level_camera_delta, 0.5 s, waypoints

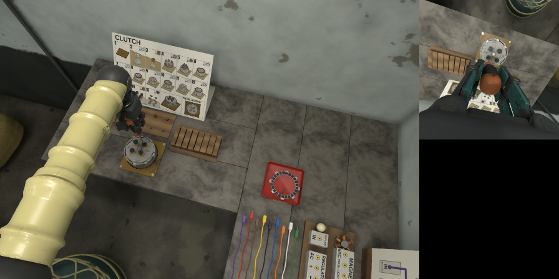R -256 803 412, -4 100 -1, -96 -3 28, 31. Base. Camera 1071, 0 91 40, 100 0 0

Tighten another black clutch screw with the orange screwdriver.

R501503496498635500469 B500500500
